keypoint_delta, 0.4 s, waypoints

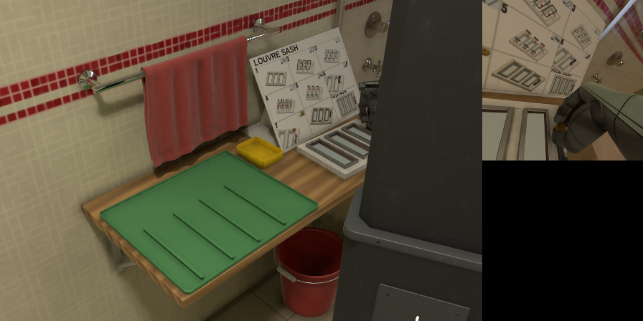R 406 781 1425, 0 100 0, -9 0 100, 17, tips 21 33 149, 32 65 149, 4 73 151, -14 52 67. Base. Camera 832, 0 55 84, 100 0 0

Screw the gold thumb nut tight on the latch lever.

R501458497502500482498500514t499494500i500515501m502509499r500499506 B500500500
